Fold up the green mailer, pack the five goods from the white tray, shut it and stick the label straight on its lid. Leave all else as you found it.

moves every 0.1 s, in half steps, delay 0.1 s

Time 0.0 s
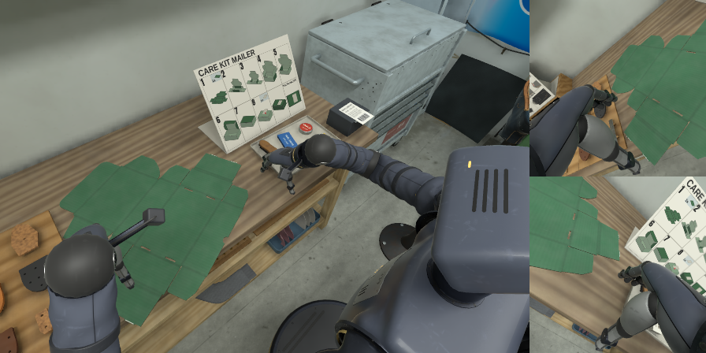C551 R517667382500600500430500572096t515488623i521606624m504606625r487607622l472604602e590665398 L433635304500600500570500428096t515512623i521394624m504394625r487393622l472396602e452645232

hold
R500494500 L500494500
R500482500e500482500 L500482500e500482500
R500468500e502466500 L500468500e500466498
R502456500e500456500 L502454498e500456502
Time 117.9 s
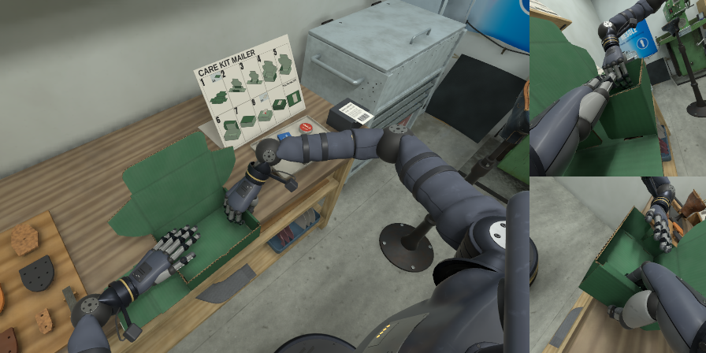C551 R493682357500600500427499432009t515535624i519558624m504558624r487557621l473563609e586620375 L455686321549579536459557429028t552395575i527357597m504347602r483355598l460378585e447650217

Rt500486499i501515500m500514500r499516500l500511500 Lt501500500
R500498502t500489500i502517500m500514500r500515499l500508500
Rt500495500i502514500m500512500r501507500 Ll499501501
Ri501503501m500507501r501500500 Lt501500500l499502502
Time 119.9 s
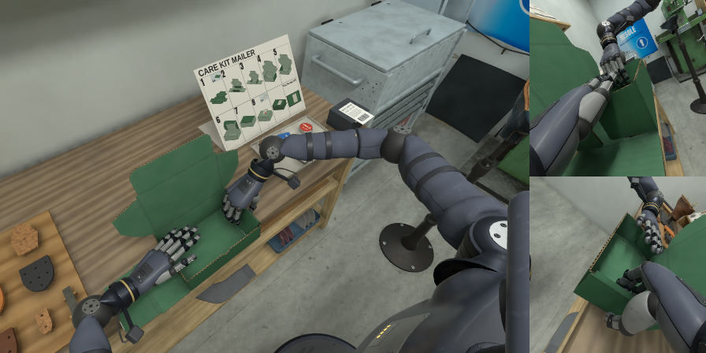C551 R492680358496600497426495433033t515522624i521570626m505570626r487571621l473573609e587621375 L454686322546580539456558431028t555396574i527357597m504347602r483355598l460376584e448651217

Rm499500499
hold
Ri500499500 Ll499501500
hold
R500502502498500502500t501503500i500499500r500495500l500496500 Lt502501501
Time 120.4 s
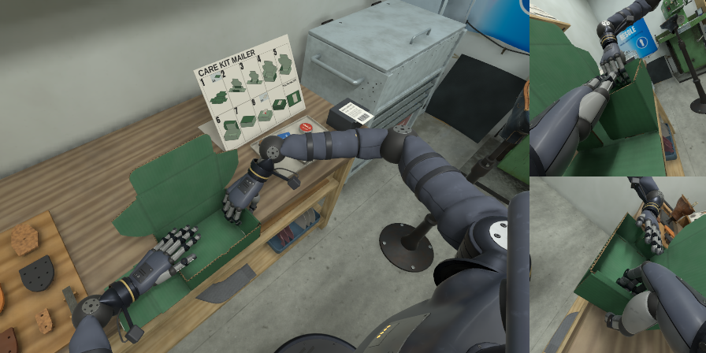C551 R492680358496600497426495433033t515523624i521571625m504571625r487571621l473573609e587621375 L454686322546580539456558431029t555396574i527357597m504347602r483355598l460377585e448651217

R500506502492502507500t501511498i500495499m500498500 Lt502501501l499501500
R500510502490502510500t502520495i500491498m501495499 Lt501501501l499500498
R501514504486500516500t503528490i499486496m501493498r501496499 Lt502502501
R503514505484500517500t502518493i499490497 Ll499499497
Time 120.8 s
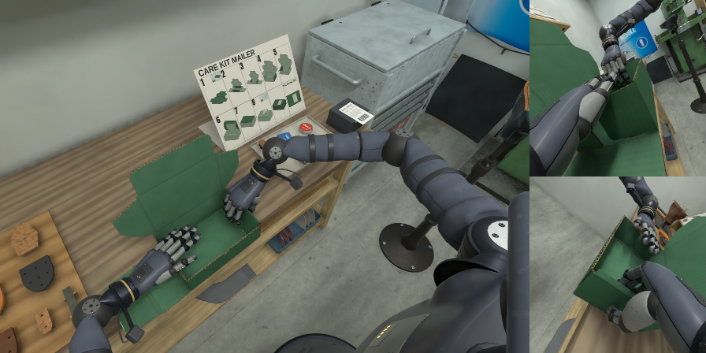C551 R492681358490599492426487434017t516535622i521566624m504567624r487567621l473569609e589623374 L454686322546580539456558432029t556396574i527357597m504347602r483355598l460378587e448651217

R500512500487500514500t502520491i499489496m500496498r500497499 Lt502501501l499499497
R495510495492500509500t502515493i500491497m500498499r500498500 Lt501500501l499498496
Rt502518493i500486496m500494499r500498500l500495500 Ll499497495
Rt502516494i500486496m500493499r500498500 Ll499497494
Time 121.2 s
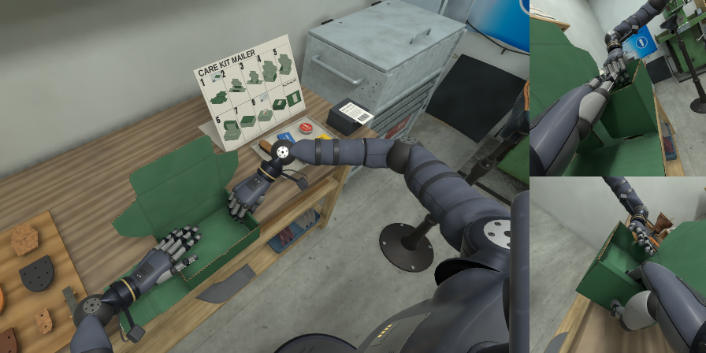C551 R493682358481597484427476436004t516543619i520561623m505563622r488564621l473569609e594628373 L455686322546580539456558432030t557397575i527357597m504347602r483355598l460378586e448651217

Rt502517493i500486495r500498500l500495500 Lt501501500l499497493
Rt502519492i500486495m500494499r500498500l500497500 Lt500501501l499497493
Rm500494498r500497499l500499500 Lt500500501l499497493
Ri499486495l500499500 Lt500500501l500501501
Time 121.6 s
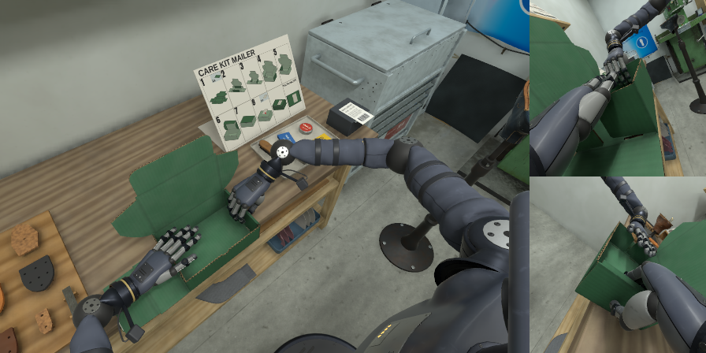C551 R493682358481597484427475436003t516542620i521560623m504561623r488562621l473564609e594629373 L454687322547580538457558431029t556396574i527357597m504347602r483355598l459374579e448651217

Ll501503506
Lt501501501l501504507
Lt501501502
Lt500501502l501502503
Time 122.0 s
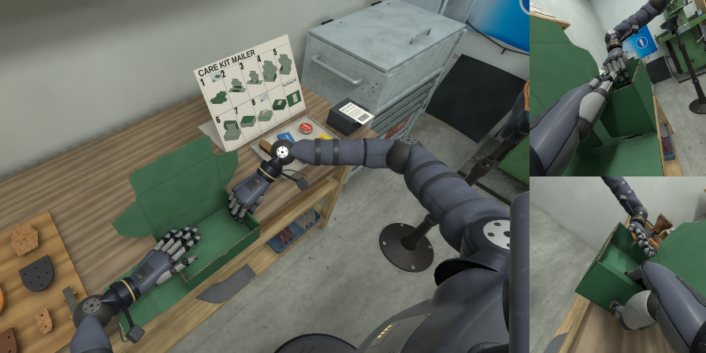C551 R493682358481597484427475436003t516542620i521560624m504560623r488562621l472564609e594629373 L455687322547580538457558431029t558396574i527357597m504347602r483355598l460376583e448651217

R493510496501500496500 Lt499501502
R493510494504500493500 Lt498500502l501501502
R491514494511500488500
R489518492516500483500 Lt498500501
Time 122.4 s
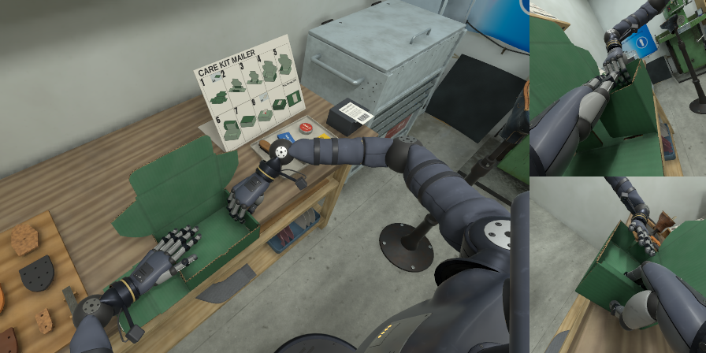C551 R493682358485598486427479435003t516542620i521559624m504560623r488561620l473564609e593628373 L455686322547580538457558431030t557397575i527357597m504347602r483355598l460377585e448651217

R489522492517500477500e464472505
R491528492518500475500e458472503 Lt498500501l499500500
R491530494517498479500t503522490i499488496m500496499r500499500l500499500
R493532494514498482500 Ll500500499
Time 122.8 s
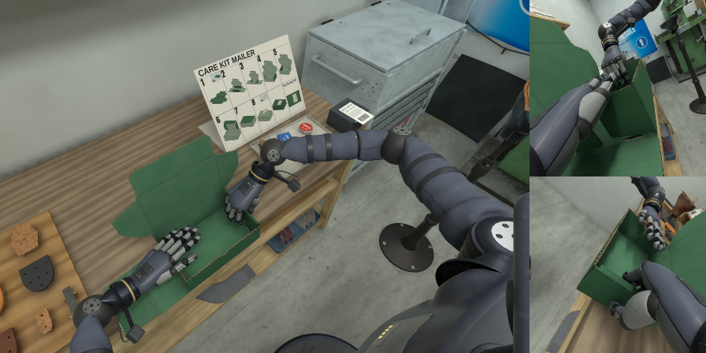C551 R493682358499600499425498434003t516541621i521558623m504559623r488561620l473563609e587621375 L455686322546580538456558431029t554396575i527357597m504347602r483355598l460377585e448651217

R495530497509500488500 Lt501501501l500501501
hold
hold
Rt503523489r500499500l500499500 Lt502501501
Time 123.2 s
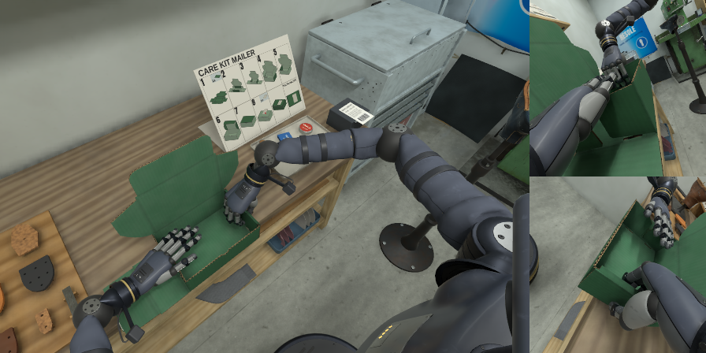C551 R493683358504600504425506434004t516540621i521558623m504559623r488560620l473562609e583619375 L455686321546580538457558431029t554396575i527357597m504347602r483355598l460377585e448651217

hold
Ll501500500
Lt501501500
R495504503500500500500 Lt502501500
Lt501501501
Rt503526488i499485494m500492498r500498500l500499500 Lt501501501
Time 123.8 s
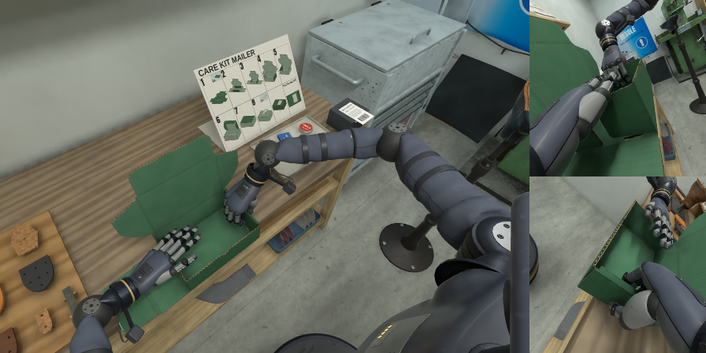C551 R493683358504600504425506434004t516540621i521559624m504560623r488560621l473562609e584619375 L454686322547580538457558431029t556396574i527357597m504347602r483355598l461377585e448651217

Ll499501500
hold
Rt503526487i500484494r500497499l500499500 Ll499500500
R498502502 Lt501501501
R498502502500500500500
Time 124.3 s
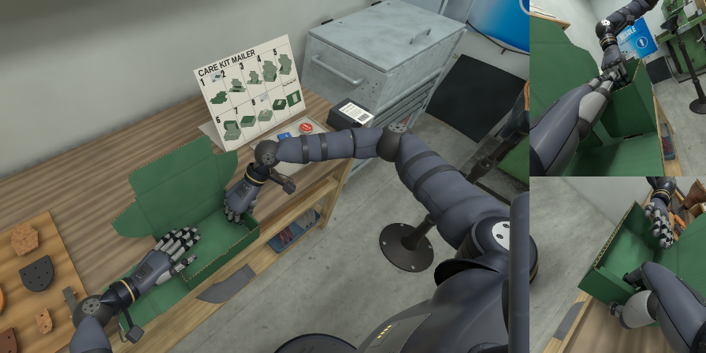C551 R493683358504600504425506434004t516540622i520558624m504559624r487560621l473560609e584619375 L454686321547580538457558431029t555396574i527357597m504347602r483355598l460377584e448651217

Ll500501501
hold
R498502502 Lt500501502l500501501
Ll500501502
hold
Ll500500501
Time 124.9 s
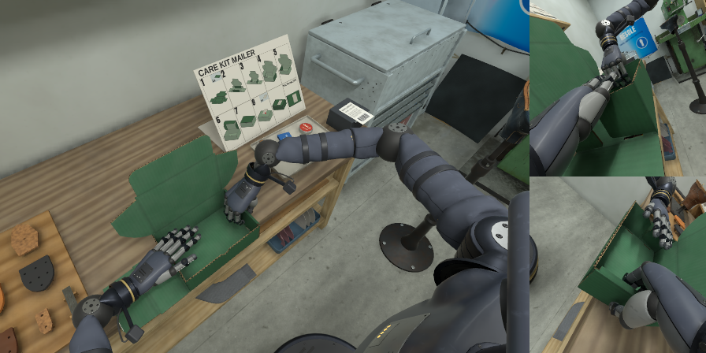C551 R493683358504600504425505434004t516540622i520559624m504559624r487560621l473560609e584619375 L454686322547580538457558431029t556396575i527357597m504347602r483355598l460377586e448651217

Rt502519492i500489496m501494498l500499500
Rt501506498i500497499m500498499r500499500l500499500 Lt500500501
Rt500499500i500501500m500501500r500501500l500501500 Ll499500500
Rt500498500i500502500m500502500r500503500l500503500
Rt500497500i500503500m500503500r500504500l500505500 Lt500501500
Rt500495500i500504500m500504500r500505500l500506500 Lt499500500
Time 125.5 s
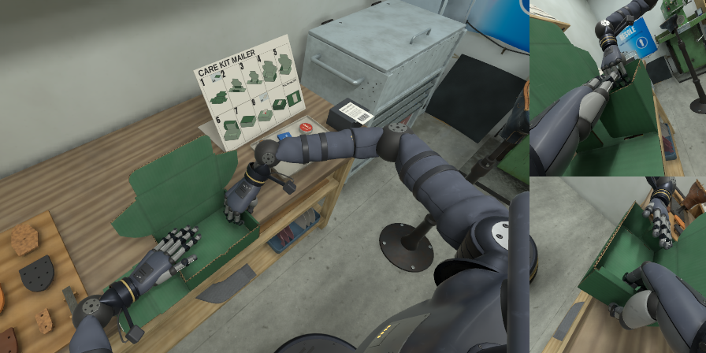C551 R493683358504600504425505434008t515538622i520561625m504561625r487561621l473561609e584619375 L454686322546580539456558431029t556396575i527357597m504347602r483355598l460376585e448651217

Rt500490501i500508500m500507500r500505500l500508500 Ll500501501
Ri501508500m500507500r500504500 Lt499500501
Rt500493502i501507501m500506501 Lt499500501
Ri501501501 Ll500500499
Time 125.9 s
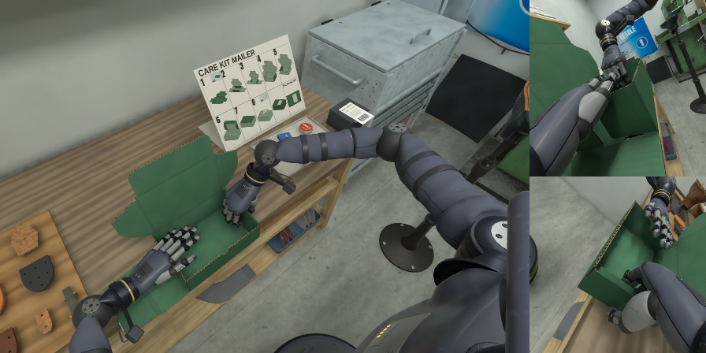C551 R492683358504600504425505434025t515529623i520569625m504569625r487568621l473570609e584619375 L454686322546580538456558431029t554396574i527357597m504347602r483355598l460377585e448651217

Ri500497500m500499500r501500500 Lt501501501l500501500
Rt500499500m500497500 Lt502501501l501501501
Ll500501500
Ri500498500 Lt503502501
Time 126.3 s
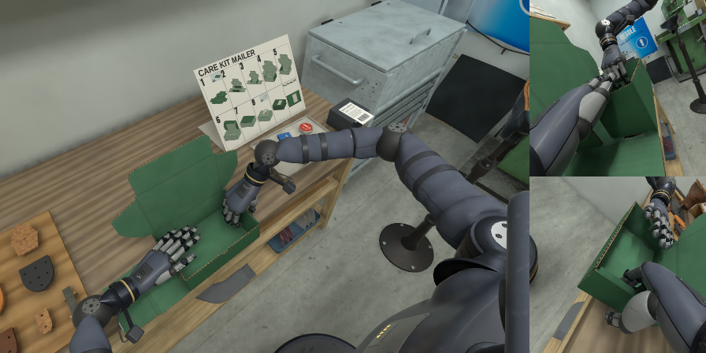C551 R492683358504600504425505434029t515526624i521570625m504570625r488569621l473570609e584619375 L454687322546580538457558431028t553395574i527357597m504347602r483355598l460377584e448651217

Rm500498500 Lt503502500
Ll499498498
Ri500498500 Lt503501501l500501502
Lt505502501
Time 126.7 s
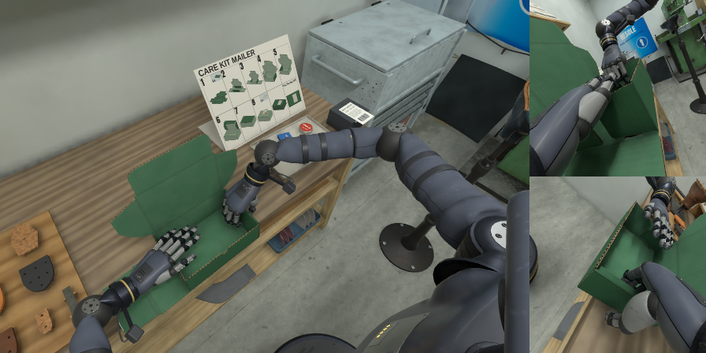C551 R492683358504600504425505434029t515525624i521569625m504569626r488569621l473570609e584619375 L454687322546580538457558431029t554396574i527357597m504347602r483355598l460376583e448651217

R500504500t500501500m500498499r500497500l499497500 Ll500502504
R500514498495500503500r500499500l499500500 Lt502501500l500500501
R499522494491500506500t499500500r499498500l500498500 Ll500502502
R501518496487498512500t500504499i500497499r499495500l500495500 Lt500501500l500501501
